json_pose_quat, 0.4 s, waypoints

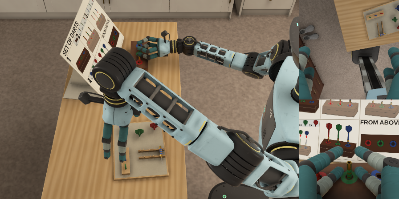R 648 -431 84, 97 22 -7, 22 -98 0, 16, tips 19 -16 131, 19 16 131, -19 17 131, -19 -17 131. L 502 268 466, 0 0 -100, 0 -100 0, 112, tips 19 66 131, 19 -66 131, -19 -66 131, -19 66 131. Base. Camera 317 728 1194, 15 -61 -78, -97 -23 -1
{"right": {"position": [0.648, -0.431, 0.084], "rotation": [0.075, -0.728, -0.080, -0.677], "gripper": 0.016, "thumb": [0.019, -0.016, 0.131], "index": [0.019, 0.016, 0.131], "middle": [-0.019, 0.017, 0.131], "ring": [-0.019, -0.017, 0.131]}, "left": {"position": [0.502, 0.268, 0.466], "rotation": [0.000, -1.000, 0.000, 0.001], "gripper": 0.112, "thumb": [0.019, 0.066, 0.131], "index": [0.019, -0.066, 0.131], "middle": [-0.019, -0.066, 0.131], "ring": [-0.019, 0.066, 0.131]}, "base": [0.000, 0.000, 0.000]}

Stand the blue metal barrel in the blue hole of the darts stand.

{"right": {"position": [0.640, -0.416, 0.153], "rotation": [0.162, -0.731, 0.002, -0.663], "thumb": [0.019, -0.016, 0.132], "ring": [-0.019, -0.017, 0.132]}}
